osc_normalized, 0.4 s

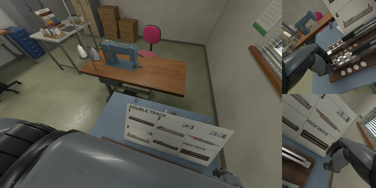R 155 -355 129, 0 0 -100, 100 -9 0, 29, tips 17 24 123, 26 69 125, 6 70 124, -13 40 66. L 62 300 60, 5 -2 -100, -99 -10 -5, 7, tips 17 -33 124, 24 -55 125, 6 -57 125, -14 -43 56. Base. Camera 120 21 744, 56 17 -81, 29 -96 0

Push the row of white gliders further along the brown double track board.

[0.000, 0.000, 0.000, 0.000, 0.000, 0.000, 0.38, 0.000, 0.000, 0.000, 0.000, 0.000, 0.000, 0.000, 0.000, 0.000, 0.000, 0.000, 0.000, 0.000, 0.000, 0.000, 0.000, 0.000, 0.000, 0.37, 0.000, 0.042, 0.000, 0.005, -0.068, -0.004, 0.000, -0.065, 0.000, 0.000, 0.012, 0.053, 0.000, 0.000, 0.000]
